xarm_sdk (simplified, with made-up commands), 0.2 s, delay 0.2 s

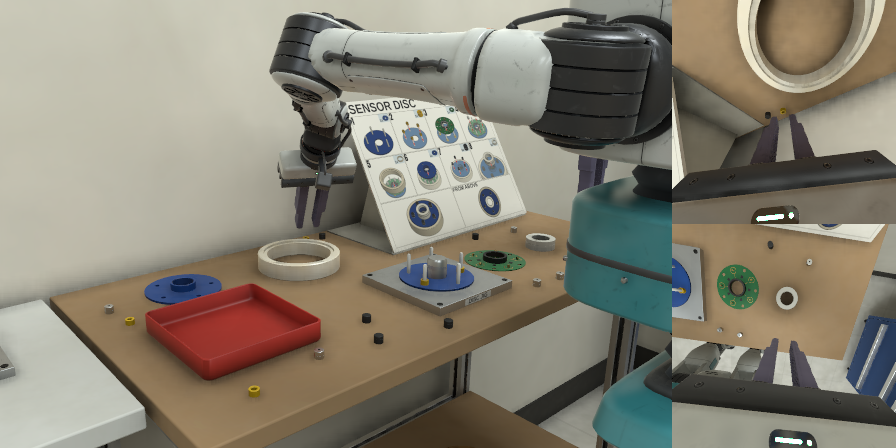R 320 -280 972, 0 0 -100, 0 -100 0, 22. L 700 55 890, 51 -23 -83, 41 91 0, 21. Base. Camera -253 765 1236, 74 -61 -29, -63 -77 0
right.set_servo_cartesian([319.6, -280.1, 972.2, -180.0, 0.2, 0.0])
right.set_gripper_position(144)
left.set_servo_cartesian([700.0, 55.4, 890.3, -179.9, 34.1, 156.1])
left.set_gripper_position(140)
base.move(0.0, 0.0, 0.0)

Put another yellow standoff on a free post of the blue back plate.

right.set_servo_cartesian([319.5, -280.1, 972.3, -179.9, 0.2, 0.0])
left.set_servo_cartesian([718.5, 46.6, 871.0, -180.0, 34.3, 156.0])
base.move(-0.1, 0.0, 0.0)
